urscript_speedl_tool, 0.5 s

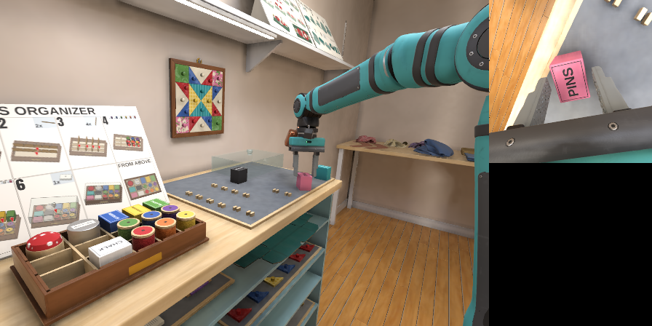R 216 222 852, 1 99 -12, -100 0 -4, 52. Camera 1136, 1 22 97, 100 -4 0

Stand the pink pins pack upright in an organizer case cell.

speedl(in_tool([0.000, 0.000, 0.003, 0.00, 0.00, 0.00]), a=5)
rq_move(178)
